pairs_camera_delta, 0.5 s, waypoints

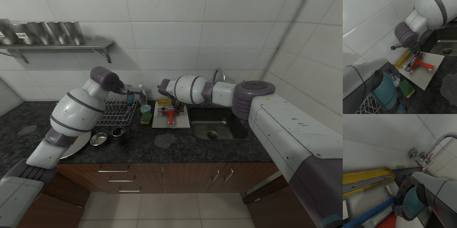R 52 -51 908, 0 74 67, 82 -38 42, 21, tips 21 38 153, 34 78 154, 9 80 154. L -207 -47 694, 0 74 67, -41 61 -68, 86, tips 21 -5 153, 30 -111 155, 6 -112 154. Base. Head 0 42. Camera 645, 0 -74 -67

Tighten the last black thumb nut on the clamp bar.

R: position x=+2 y=+2 z=+0 rotation rx=+0.1 ry=-40.2 rz=-36.1 grip=+7 thumb thumb_x=+0 thumb_y=-3 thumb_z=+0 index index_x=+0 index_y=+4 index_z=+0 middle middle_x=+0 middle_y=+3 middle_z=+0 | L: position x=+0 y=+0 z=+0 grip=+1 thumb thumb_x=+0 thumb_y=+0 thumb_z=+0 index index_x=+0 index_y=+0 index_z=+0 middle middle_x=+0 middle_y=+0 middle_z=+0
